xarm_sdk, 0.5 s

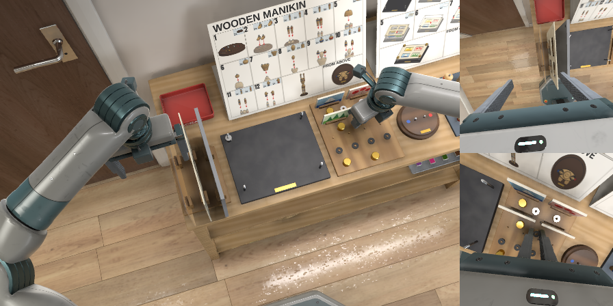R 650 -302 35, 13 4 -99, 26 -97 0, 17. L 592 248 299, 0 1 -100, 1 -100 -1, 128. Base. Camera 218 136 1233, 35 -5 -94, -28 -96 -5
right.set_servo_cartesian([650.2, -302.1, 34.7, 180.0, -7.8, 15.1])
right.set_gripper_position(112)
left.set_servo_cartesian([592.4, 247.9, 299.5, -179.7, 0.0, 0.5])
left.set_gripper_position(850)
base.move(0.0, 0.0, 0.0)

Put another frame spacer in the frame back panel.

right.set_servo_cartesian([638.8, -254.5, 105.9, 180.0, -8.0, 24.7])
right.set_gripper_position(0)
left.set_servo_cartesian([592.0, 247.8, 299.7, -179.7, 0.0, 0.5])
base.move(-0.1, 0.1, 0.0)
